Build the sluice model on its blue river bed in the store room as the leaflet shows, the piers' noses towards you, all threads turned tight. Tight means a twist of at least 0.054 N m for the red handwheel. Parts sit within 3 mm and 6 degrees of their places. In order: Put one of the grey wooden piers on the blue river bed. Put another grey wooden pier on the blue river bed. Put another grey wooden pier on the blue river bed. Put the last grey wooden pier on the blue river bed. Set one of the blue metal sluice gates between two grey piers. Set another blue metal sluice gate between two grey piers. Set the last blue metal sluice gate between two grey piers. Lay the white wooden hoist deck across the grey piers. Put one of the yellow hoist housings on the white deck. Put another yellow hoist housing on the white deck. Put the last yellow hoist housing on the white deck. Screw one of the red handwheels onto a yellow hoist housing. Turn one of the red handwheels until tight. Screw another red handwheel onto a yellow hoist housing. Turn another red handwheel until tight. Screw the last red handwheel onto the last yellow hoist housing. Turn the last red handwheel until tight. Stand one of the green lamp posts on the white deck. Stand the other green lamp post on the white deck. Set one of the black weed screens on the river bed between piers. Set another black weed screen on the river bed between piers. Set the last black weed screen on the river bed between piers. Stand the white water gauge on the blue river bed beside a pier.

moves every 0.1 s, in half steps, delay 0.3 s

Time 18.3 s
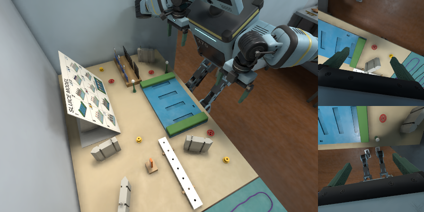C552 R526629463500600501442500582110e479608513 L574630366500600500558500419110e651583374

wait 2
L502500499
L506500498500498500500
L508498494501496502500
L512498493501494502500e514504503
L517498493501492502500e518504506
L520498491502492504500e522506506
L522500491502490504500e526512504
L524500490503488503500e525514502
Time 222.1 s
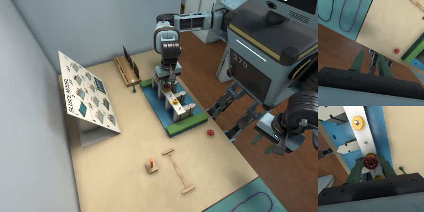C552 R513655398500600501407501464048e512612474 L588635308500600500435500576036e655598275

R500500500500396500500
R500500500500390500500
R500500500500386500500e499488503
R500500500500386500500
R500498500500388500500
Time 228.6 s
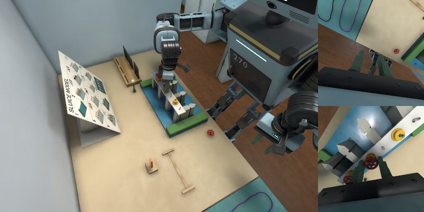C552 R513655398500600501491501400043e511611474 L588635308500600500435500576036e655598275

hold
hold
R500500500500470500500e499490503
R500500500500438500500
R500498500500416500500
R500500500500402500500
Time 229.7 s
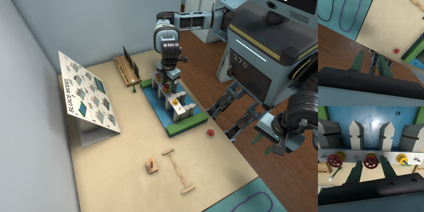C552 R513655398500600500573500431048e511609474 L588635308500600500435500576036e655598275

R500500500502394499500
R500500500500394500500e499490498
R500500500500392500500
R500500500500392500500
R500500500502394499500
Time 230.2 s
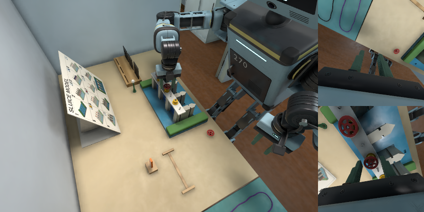C552 R513655398500600501597500526048e511609474 L588635308500600500435500576036e655598275

R500500500502394499500
R500500500500394500500
R500500500500394500500
R500500500500394500500
R500500500502394499500e500492500
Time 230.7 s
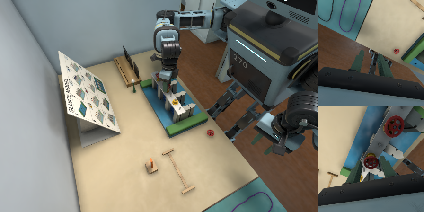C552 R513655398500600501528499596048e511608474 L588635308500600500435500576036e655598275

R500500500502394499500
R499500498500392500500
R500500500500396500500
R500500500500410500500
R500500500500428500497
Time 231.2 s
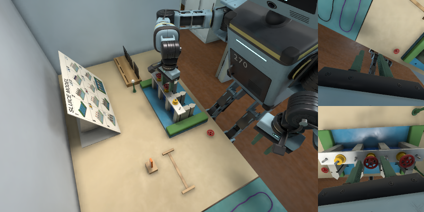C552 R513655398501600501433500574048e511607474 L588635308500600500435500576036e655598275

R500500500500460500500
R500500500500488500497
hold
R500500500500500500497
hold
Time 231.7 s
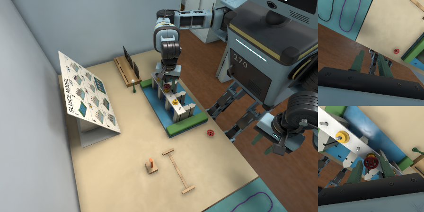C552 R513655398501600501402500520042e511607475 L588635308500600500435500576036e655598275

R500500500500500500497
hold
R500500500500506500500
R500500500500530500500
R500500500500558500500
R500500500500582500500e499494498
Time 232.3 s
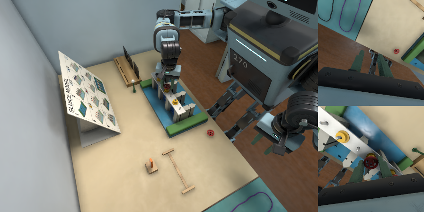C552 R513655398501600501402500520037e511607475 L588635308500600500435500576036e655598275

R500500500500598500500
R500500500498606501500
R500500500498608501500
R500500500500606500500
R500500500500606500500
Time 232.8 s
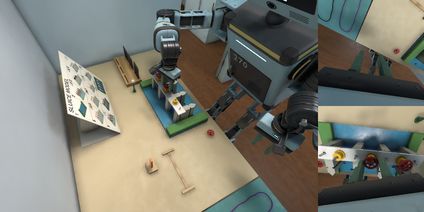C552 R513655398501600501438500578037e511606474 L588635308500600500435500576036e655598275

R500500500500606500500
R500500500500606500500
R500500500500608500500e500496500
R500500500498608501500
R500500500498606501500
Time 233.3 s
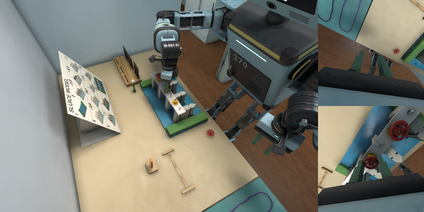C552 R513655398500600501534499594037e511608474 L588635308500600500435500576036e655598275

R500500500500606500500
R500500500500606500500
R500500500498606501500
R500500500498606501500
R500500500500608500500e500498500
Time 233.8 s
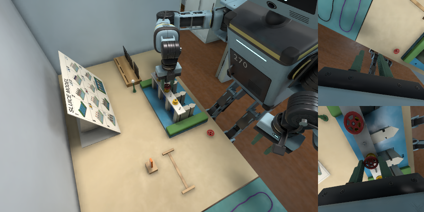C552 R513655398500600501598500520037e511608474 L588635308500600500435500576036e655598275

R500500500500606500500
R500500500498606501500
R500500500498606501500
R500500500500602500500
R500500500500590500500
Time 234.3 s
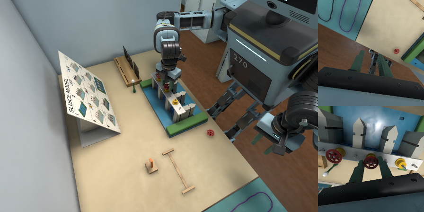C552 R513656398500600501568500427037e511609474 L588635308500600500435500576036e655598275

R500500500500572500497
R500500500500542500500
R500500500500514500511
hold
hold
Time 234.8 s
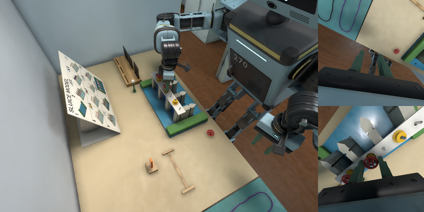C552 R513656398500600501493501400037e511611474 L588635308500600500435500576036e655598275

hold
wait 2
R500500500500470500500
R500500500500438500500
R500500500500416500500e498490501
R500500500500402500500
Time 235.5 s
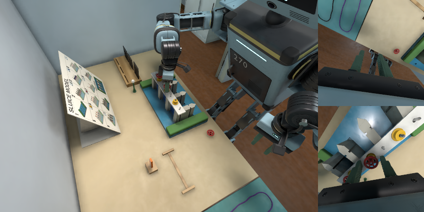C552 R513656398500600501491501400048e512611474 L588635308500600500435500576036e655598275

R500500500500396500500
R500500500500394500500
R500500500502392499500
R500500500502392499500
R499500498500394500500
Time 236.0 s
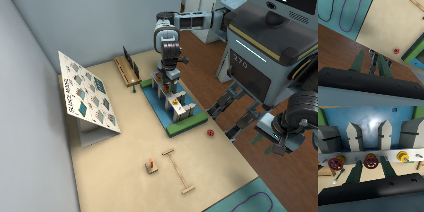C552 R513656398500600500565500424048e511609474 L588635308500600500435500576036e655599275

R500500500500394500500e500490500
R500500500500392500500
R500498500500392500500
R500502500500394500500
R500500500500394500500
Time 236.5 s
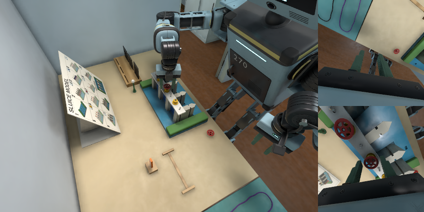C552 R513656398500600501599499516048e511608474 L588635308500600500435500576036e655598275

R500500500500396500500
R500500500502394499500
R500500500503394501500
R500500500500392500500
R500500500500392500500e499492503
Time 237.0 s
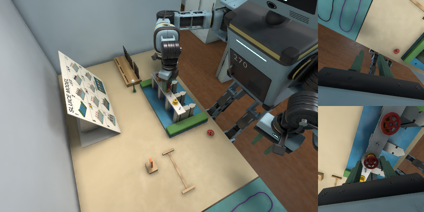C552 R513656398500600500538500593048e511608475 L588635308500600500435500576036e655598275

R498500501500394500500
R500498500500394500500
R500498500500396500500
R500500500501410502500
R500502500501430502497
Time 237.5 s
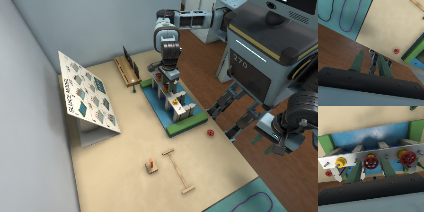C552 R513656398500600500441500581048e511607475 L588635308500600500435500576036e655599275

R500500500502460499500
R500500500502488499497
R499500498500498500500
R500500500500500500497
R500500500
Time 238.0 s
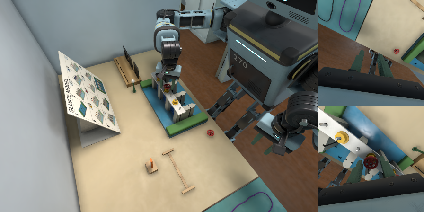C552 R513656398500600501402500520045e511607475 L588635308500600500435500576036e655599275

R500500500500500500497
hold
R500500500500500500497
hold
R500500500500506500500
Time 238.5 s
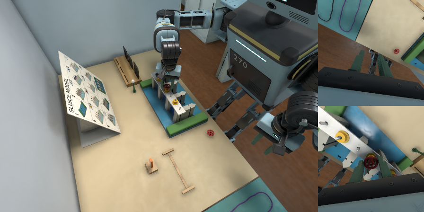C552 R513656398500600501402500519037e511607474 L588635308500600500435500576036e655599275

R500500500500532500500
R500500500498562501500
R500500500498588501500e501496502
R500500500500606500500
R500500500500614500500
R500502500498614501500
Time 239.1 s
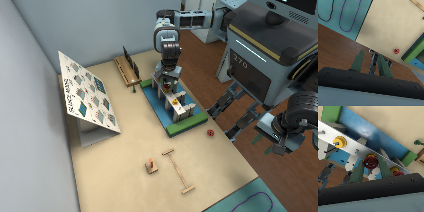C552 R513656398500600501410500543037e511607474 L588635308500600500435500576036e655599275

R500500500498612501500
R500500500497614499500
R500500500497614499500e500498500
R500500500500614500500
R500500500500614500500
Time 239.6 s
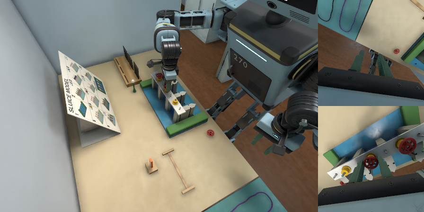C552 R513656398500600501492499600037e511607474 L588635308500600500435500576036e655598275

R500500500498614501500
R500500500498614501500
R500500500498614501500
R500500500498614501500e500498500
R500500500498612501500
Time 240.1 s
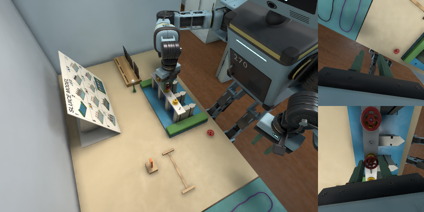C552 R513656398500600501585499553037e511608474 L588635308500600500435500576036e655598275

R500500500500614500500
R500500500500614500500
R500500500498614501500
R500500500498610501500
R500500500500598500500
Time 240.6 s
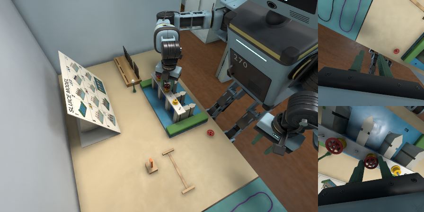C552 R513656399500600501586500450037e511609474 L588635308500600500435500576036e655598275

R500500500500578500508e499496498
R500500500500544500508
R500500500500514500514
R500500500500502500512
hold
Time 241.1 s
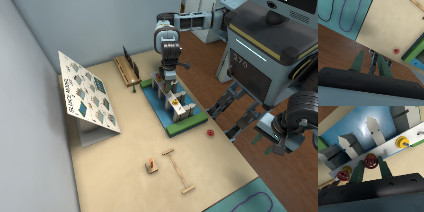C552 R513656398500600501509501400036e511610474 L588635308500600500435500576036e655598275

hold
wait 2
R500486500 L499500503500490500500
R501470502 L497502508500478500500
R501454508 L494504516500462500500
R502444521e499460518 L490506522500446500500
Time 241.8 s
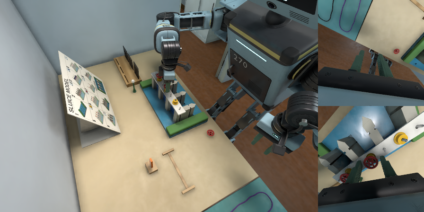C552 R513656398500600501503501400048e511610474 L588635308500600500435500576036e655598275

R503452547e502454545 L489506524500438500500
R504468570e507468571 L489508524500436500500
R506480589 L489510524500434500500
R508482599 L487510525500434500504
R507486603 L489512524499434498500
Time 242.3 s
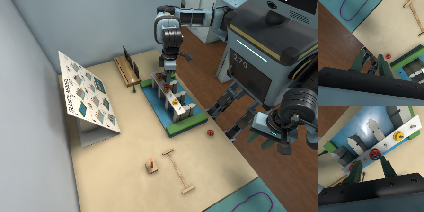C552 R514644404500600501503501400048e511602479 L586636312500600501410499544036e651598274

R507486603 L490512526499434498500
R507486603500500500500 L490514526500434500500e477496501
R507486603 L489516524500434500500e480496500
R507486597 L489516524500434500500e475500502
R506488589 L489518524500432500504e475502502
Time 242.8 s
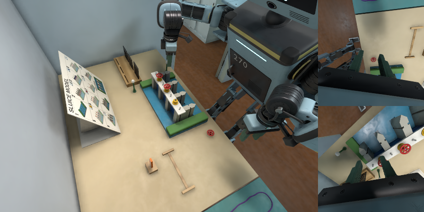C552 R516639430500600500503500400048e518600505 L583639319500600500402500482040e644599274

R504490566 L489522524500434500500
R503494542 L487522525500434500500
R501498517 L489524524500434500500
R500500504 L489526524500434500500
L489526524500434500500
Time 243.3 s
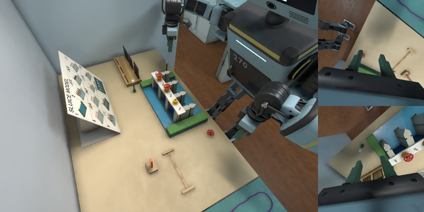C552 R518635455500600500503500400048e533600528 L580645326500600500431500427044e637599275

L489526524500434500503e476504504
L489528524500434500500
L487530525501432502500
L489534524501434502500
L489534524500434500505
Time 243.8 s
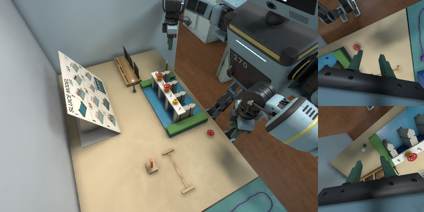C552 R518635457500600500503500400048e535599530 L576652333500600500488500401047e629601277

L489534524502434499500
L487536525500434500503e472516510
L489538524500434500500e471516513
L489538524501434502503
L489542524500432500500
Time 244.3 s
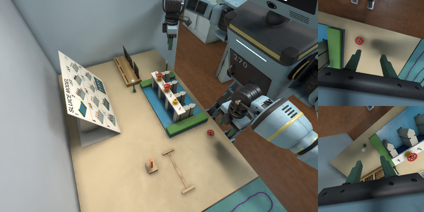C552 R518635457500600500503500400048e535599530 L573661340499600501549501413052e621606279

L487542525500434500503
L489542524501438502500
L490538522501444502500
L494528516500458500500e485516511
L495516509500474500500
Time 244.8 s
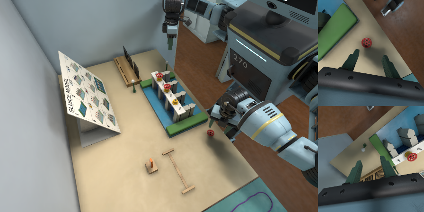C552 R518635457500600500503500400048e535599530 L570672347499600501591501459061e613613283

L497508503500488500500
L501502502500496500504
hold
L500500500501500502497
hold
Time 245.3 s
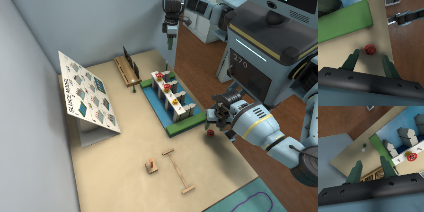C552 R518635457500600500503500400048e535599530 L568679351499600501600501492061e610618286

hold
hold
L497510499
L497524497499502498500
L497538499
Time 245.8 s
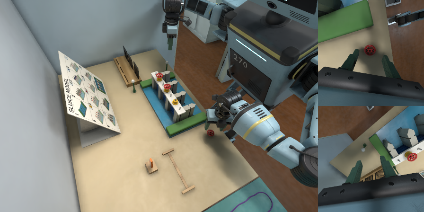C552 R518635457500600500503500400048e535599530 L568679351498600501600502493062e610618286

L497546499
L497538499
L499528498
hold
L500504500
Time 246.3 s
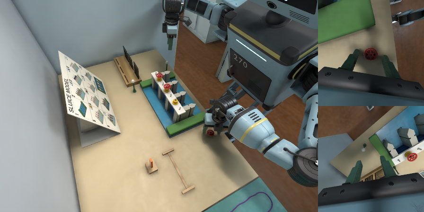C552 R518635457500600500503500400048e535599530 L568687351499600501600501492062e610622286

hold
L500500500500500500460
L500500500500500500460
L500500500500500500460
L500500500500500500462
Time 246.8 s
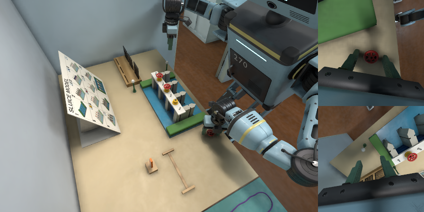C552 R518635457500600500503500400048e535599530 L567690351499600501600501492059e611624287

hold
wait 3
L500484500
L500464500
L500436500e493462494
L500412500e492450492
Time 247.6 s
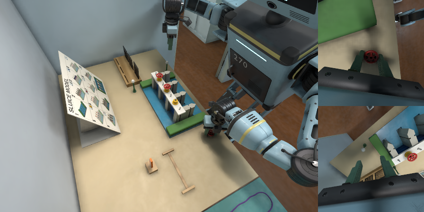C552 R518635457500600500503500400048e535599530 L568690351499600501600501492037e611624287

L500398500e494446492
L500394500e493444494
L500396500e491446499
L496402502e490448502
L482428503501498497500
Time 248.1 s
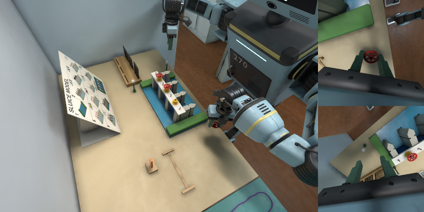C552 R518635457500600500503500400048e535599530 L567668351499600501600501492037e610613285

L461454506501496497500
L434478513500492500500
L411494521499488503500
L402502529500486500500
L402504540500484500500
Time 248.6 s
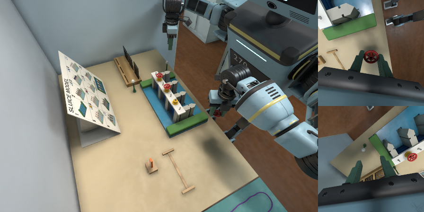C552 R518635457500600500503500400048e535599530 L561647352500600501600500494037e605602287

L405504552499484503500e428494570
L411504562499484503500e434492574
L421504569499486503500e438494579
L431506569501488502500e446498578
L451504554501490502500
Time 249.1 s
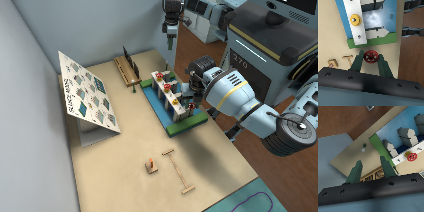C552 R518635457500600500503500400048e535600530 L535648363500600501600500509037e587601302

L469502535499494503500
L485502515
hold
hold
hold
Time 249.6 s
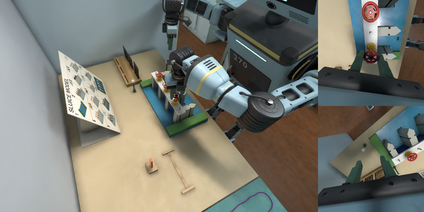C552 R518635457500600500503500400048e535600530 L522649377500600500598500517037e575600320

L501504502
L502510504
L503512503
L503512501501498502500
hold
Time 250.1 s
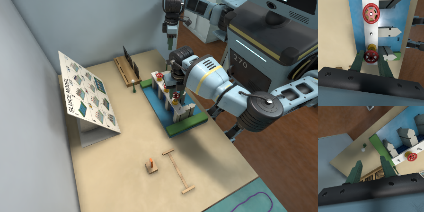C552 R518635457500600500503500400048e535600530 L522649377499600500598501517037e574600321

hold
hold
L498500501
hold
hold
hold
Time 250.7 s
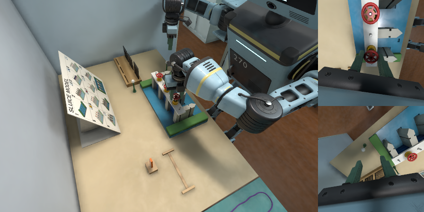C552 R518635457500600500503500400048e535600530 L522651378499600501598501518037e575601320

hold
L501504502
L501508502
L500508500
L500508500
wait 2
